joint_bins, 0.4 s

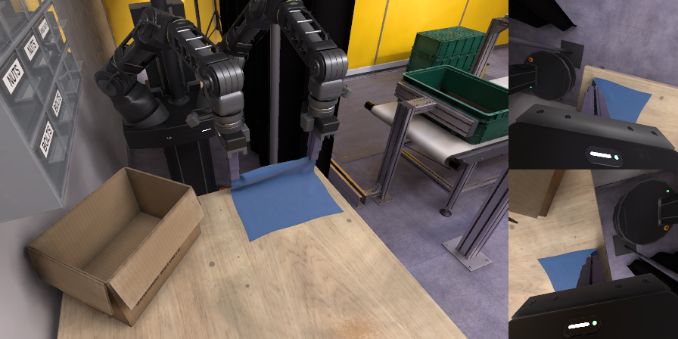R joints -53 65 -53 61 29 79 102, 562 39 79, -2 1 -100, -100 0 2, 2. L joints 0 37 -6 70 -16 78 -90, 564 271 79, -10 0 -99, 99 0 -10, 2. Torso joints 545. Camera 1176 -117 592, -74 26 -62, 35 94 -3

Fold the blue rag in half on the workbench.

158 150 134 80 133 119 130 8 133 161 131 81 128 121 123 1 128
